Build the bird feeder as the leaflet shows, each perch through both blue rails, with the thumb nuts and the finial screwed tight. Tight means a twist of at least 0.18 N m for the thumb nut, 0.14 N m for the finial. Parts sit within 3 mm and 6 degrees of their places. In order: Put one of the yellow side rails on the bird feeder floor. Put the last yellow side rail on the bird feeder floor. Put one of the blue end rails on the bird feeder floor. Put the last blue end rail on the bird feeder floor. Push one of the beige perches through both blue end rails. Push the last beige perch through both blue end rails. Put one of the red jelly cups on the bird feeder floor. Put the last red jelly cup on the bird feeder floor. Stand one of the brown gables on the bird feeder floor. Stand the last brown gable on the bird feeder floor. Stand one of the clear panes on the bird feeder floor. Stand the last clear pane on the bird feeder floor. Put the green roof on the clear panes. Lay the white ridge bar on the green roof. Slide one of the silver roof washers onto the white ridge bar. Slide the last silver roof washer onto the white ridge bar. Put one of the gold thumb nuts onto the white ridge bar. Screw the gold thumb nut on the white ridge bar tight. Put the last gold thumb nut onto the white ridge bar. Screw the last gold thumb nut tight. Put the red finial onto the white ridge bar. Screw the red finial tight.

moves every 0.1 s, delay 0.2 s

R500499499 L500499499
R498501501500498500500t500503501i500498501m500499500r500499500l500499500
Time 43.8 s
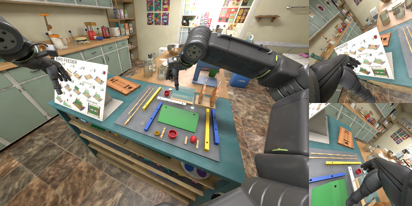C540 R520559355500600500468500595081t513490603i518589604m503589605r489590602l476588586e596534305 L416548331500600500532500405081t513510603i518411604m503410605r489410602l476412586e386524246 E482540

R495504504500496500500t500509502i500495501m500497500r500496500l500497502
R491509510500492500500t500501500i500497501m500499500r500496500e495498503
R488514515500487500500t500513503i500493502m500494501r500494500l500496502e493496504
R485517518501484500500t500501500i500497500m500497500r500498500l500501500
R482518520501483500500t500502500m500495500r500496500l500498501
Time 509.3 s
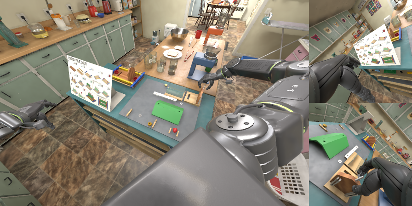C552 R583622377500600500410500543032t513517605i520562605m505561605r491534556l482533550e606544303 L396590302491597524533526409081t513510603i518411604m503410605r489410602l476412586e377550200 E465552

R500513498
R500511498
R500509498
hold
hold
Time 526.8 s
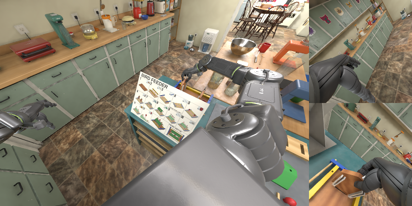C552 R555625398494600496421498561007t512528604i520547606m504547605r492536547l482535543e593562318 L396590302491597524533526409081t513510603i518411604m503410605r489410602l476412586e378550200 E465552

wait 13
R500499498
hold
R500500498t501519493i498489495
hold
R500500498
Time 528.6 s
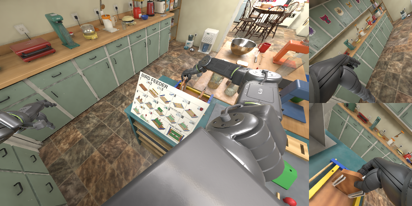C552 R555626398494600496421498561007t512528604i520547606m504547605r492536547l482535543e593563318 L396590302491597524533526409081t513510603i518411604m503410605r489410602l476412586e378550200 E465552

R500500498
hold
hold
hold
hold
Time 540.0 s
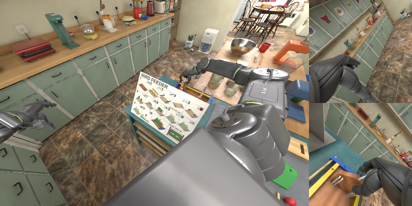C552 R555626397500600501423499563032t512517604i520562606m505562605r492534555l482533550e595560316 L396590302491597524533526409081t513510603i518411604m503410605r489410602l476412586e378550200 E465552

R500476497
R500475498
R500476499
R500479500
R500484500
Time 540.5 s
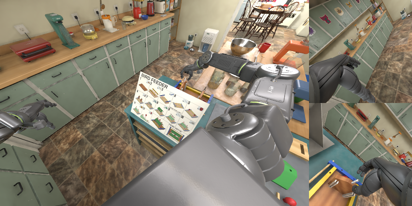C552 R555616397500600501423499563032t512517604i520562606m505562605r492534555l482533550e597556315 L396590302491597524533526409081t513510603i518411604m503410605r489410602l476412586e378550200 E465552

R500490500
hold
hold
hold
R500499498
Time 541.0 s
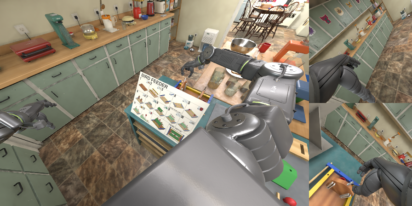C552 R555611398500600501423499563032t512517604i520562606m505562605r492534555l482533550e597555315 L396590302491597524533526409081t513510603i518411604m503410605r489410602l476412586e378550200 E465552

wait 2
R502498497500502501500t501501500i500498500m500499500
R503498494500505501500t501506499i500495499m500497499r500500499
R506497491500509502500t500502500i500497499m500498500r500499500
R508497488499512502500t500504499i500497499m500498499
R509497487499514503500t501509498i499495499m500495499r500500499l500500498
R510497486499515503500t500501500i500500501m500499500r500501500l500500501
R510496487499516503500t500506500i500498500m500497500r500501499l500500499
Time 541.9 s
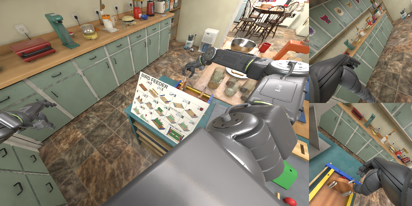C552 R557611396498600501429498570025t513520604i520558605m505559605r492533555l482533550e600550312 L396590302491597524533526409081t513510603i518411604m503410605r489410602l476412586e378550200 E465552

R510496486499515503500t499495502i500503501m500502501r500500501l500500501
R509496486499515503500e506483488
R510496487499515503500i500503500
R511496487499515503500
R512496487499515503500
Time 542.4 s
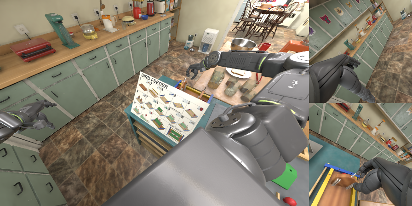C552 R561610390494600500447497585022t512523604i520557605m505558605r492534555l482533550e603541306 L396590302491597524533526409081t513510603i518411604m503410605r489410602l476412586e378550200 E465552

R511497487499515503500
R511497487498515503500
R510497487498515503500
R510497487499515503500
R509497487499515503500e497481494
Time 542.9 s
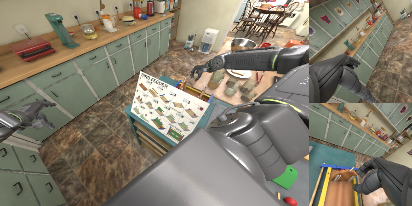C552 R566608385489599501469496595025t512521605i520559605m505558605r492534555l482533550e604531302 L396590302491597524533526409081t513510603i518411604m503410605r489410602l476412586e377550200 E465552

R509497487499515503500
R509496487499515503500
R510496487499515503500
R511497487499515503500
R511498487499515503500
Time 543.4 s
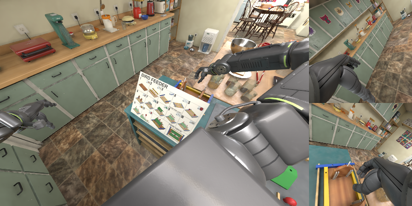C552 R570607380485599502492497600025t512521605i520559605m505558605r492534555l482533550e603523299 L396590302491597524533526409081t513510603i518411604m503410605r489410602l476412586e378550200 E465552

R511498487498515503500
R511498487498515502500
R509498489499513502500
R506498491500509501500
R503499494500505501500
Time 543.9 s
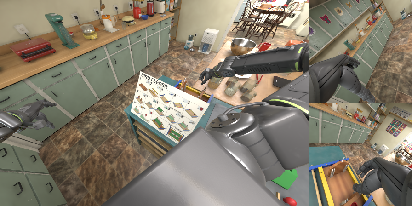C552 R575606375481598504515499599025t512521605i520559605m505558605r492534555l482533550e606522293 L396590302491597524533526409081t513510603i518411604m503410605r489410602l476412586e377550200 E465552

hold
hold
hold
hold
hold
hold
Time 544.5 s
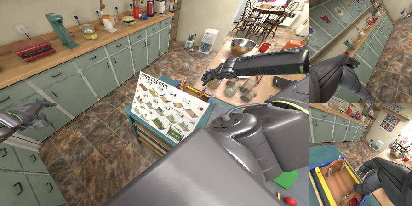C552 R576606373480598505523500597025t512521605i520559605m505558605r492534555l482533550e607522291 L396590302491597524533526409081t513510603i518411604m503410605r489410602l476412586e377550200 E465552

B497499495
B487496482
B475493464
B464491449
B458489441
B458489441
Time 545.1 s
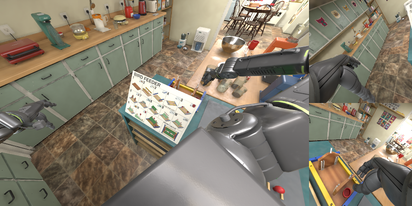C552 R577606372481598505523500597025t512521605i520559605m505558605r492534555l482533550e606522292 L397591301491597524533526409081t513510603i518411604m503410605r489410602l476412586e379550197 E465552

B464491448
B474493462
B488496481
hold
hold
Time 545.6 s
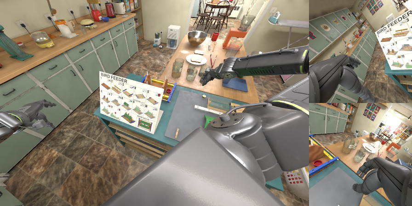C552 R575606373479598505523500597025t512521605i520559605m505558605r492534555l482533550e603522293 L395589303490596524533526409081t513510603i518411604m503410605r489410602l476412586e375550201 E465552

hold
hold
hold
hold
hold
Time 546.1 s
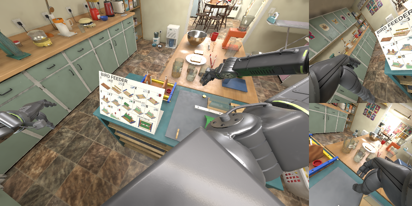C552 R577606373480598505523500597025t512521605i520559605m505558605r492534555l482533550e607522290 L396590302491597524533526409081t513510603i518411604m503410605r489410602l476412586e378550200 E465552

hold
hold
hold
hold
hold
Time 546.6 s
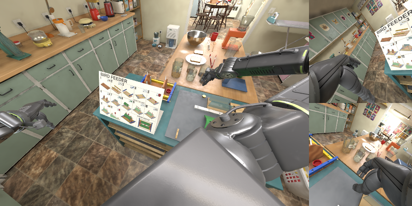C552 R576606373480598505523500597025t512521605i520559605m505558605r492534555l482533550e607522291 L396590302491597524533526409081t513510603i518411604m503410605r489410602l476412586e378550200 E465552

Re504508497
Re509518493
Re513525490
Re513528490
Re512529491
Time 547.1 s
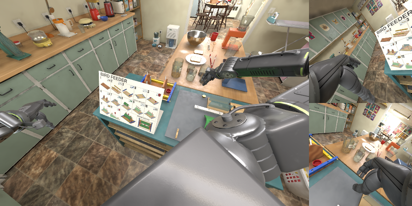C552 R576606373480598505523500597025t512521605i520559605m505558605r492534555l482533550e608524290 L396590302491597524533526409081t513510603i518411604m503410605r489410602l476412586e378550200 E465552

Re510529491
Re508529492
Re507530492
Re506530492
Re505530493
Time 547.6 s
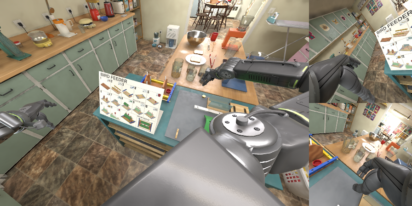C552 R576606373480598505523500597025t512521605i520559605m505558605r492534555l482533550e613537285 L396590302491597524533526409081t513510603i518411604m503410605r489410602l476412586e377550200 E465552

Re503526495
hold
hold
hold
Rt500501500m500499500
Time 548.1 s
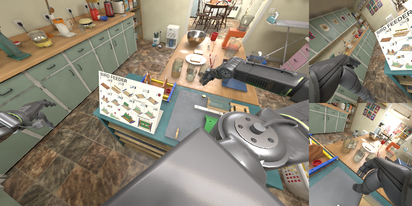C552 R576606373480598505523500597025t512521605i520559605m505558605r492534555l482533550e615548282 L396590302491597524533526409081t513510603i518411604m503410605r489410602l476412586e377550200 E465552

R504501497i500498500m500498500
R510504495500501500500
R518508491500502500500
R524512488500503500500
R527514486500503500500
R528514486500503500500e503501484
